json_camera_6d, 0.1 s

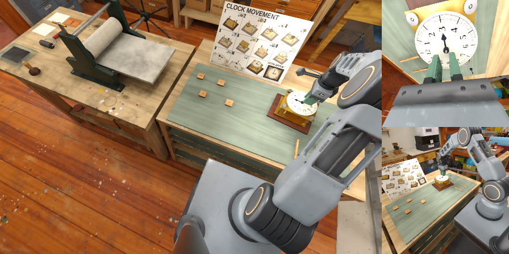R 509 -119 710, 0 44 90, 51 -77 38, 19. Base. Camera 729, 0 -44 -90
{"arm": {"position": [0.509, -0.119, 0.710], "rotation": [-0.860, -0.459, 0.225, 0.511, -0.772, 0.377], "gripper": 0.019}, "base": [0.000, 0.000, 0.000]}

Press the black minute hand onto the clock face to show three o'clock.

{"arm": {"position": [0.508, -0.118, 0.708], "rotation": [-0.860, -0.459, 0.225, 0.511, -0.773, 0.375], "gripper": 0.019}, "base": [-0.031, -0.001, 0.039]}
